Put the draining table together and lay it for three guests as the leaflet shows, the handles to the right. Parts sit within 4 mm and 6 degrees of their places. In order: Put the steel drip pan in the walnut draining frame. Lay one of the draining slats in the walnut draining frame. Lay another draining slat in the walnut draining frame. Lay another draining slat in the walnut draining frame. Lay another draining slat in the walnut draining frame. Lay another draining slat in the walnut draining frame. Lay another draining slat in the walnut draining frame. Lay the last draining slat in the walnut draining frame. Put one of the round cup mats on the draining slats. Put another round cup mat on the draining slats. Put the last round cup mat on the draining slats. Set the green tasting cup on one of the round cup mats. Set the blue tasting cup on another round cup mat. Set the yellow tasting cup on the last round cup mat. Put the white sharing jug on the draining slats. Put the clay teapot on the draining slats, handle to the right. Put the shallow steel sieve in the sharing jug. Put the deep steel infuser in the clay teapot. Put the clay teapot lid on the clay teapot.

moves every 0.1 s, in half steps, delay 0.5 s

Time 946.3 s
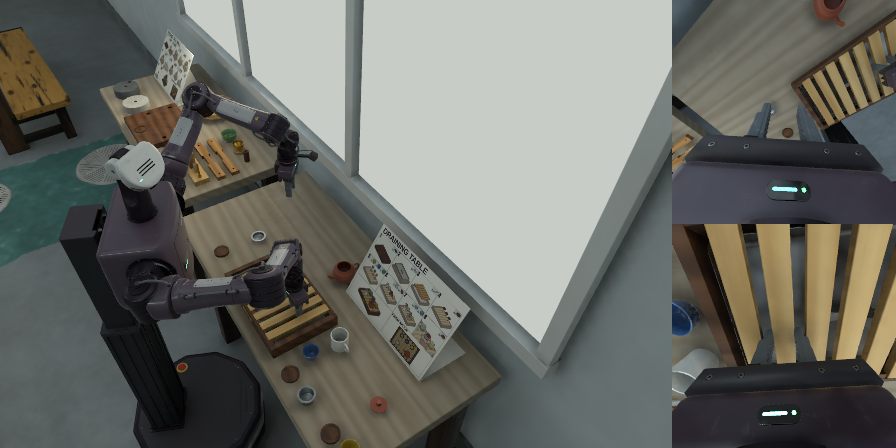C543 R468850513500600499446501584029e459743450 L461785593500600500487500401037e390709616

hold
hold
hold
hold
hold
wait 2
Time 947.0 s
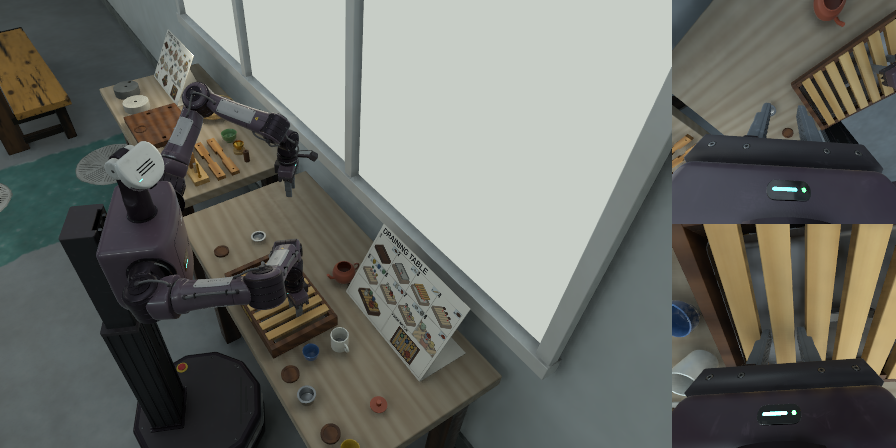C543 R468851513499600499446500584037e459743450 L461785593500600500487500401037e390709616

R500498497
R500498494
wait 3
R499480499
R498460496
R498456475501508499500
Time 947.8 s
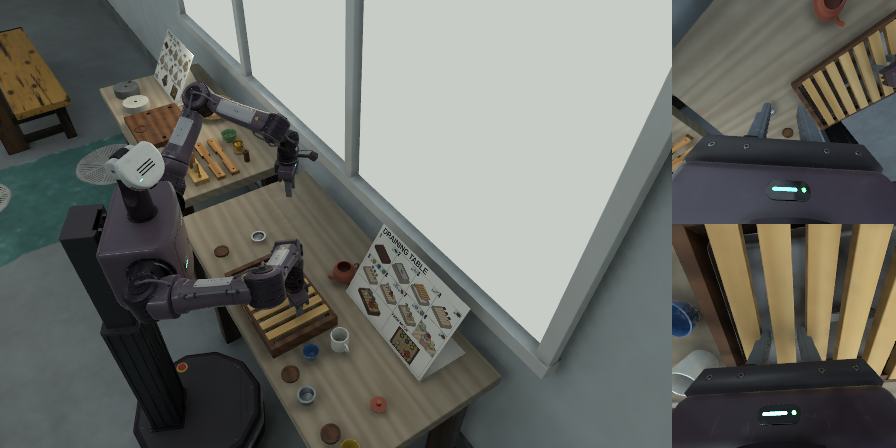C543 R468851513499600499446500584037e459743450 L461785593500600500487500401037e390709616

R497466449500518500540
R495478418500528500500e488482426
R495488394500536500500
R496494384501540499500
R494500383500540500500
